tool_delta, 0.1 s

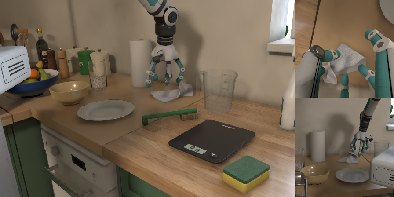R 52 286 1064, -5 99 16, -26 -17 95, 55, tips 0 -28 146, 71 -23 150, 23 32 147, -23 32 147, -52 -17 146. Camera 390, -2 32 95, 100 5 0

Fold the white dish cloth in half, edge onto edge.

R500500500500500500507t500489501i494502500m499500500r500500500l500500500
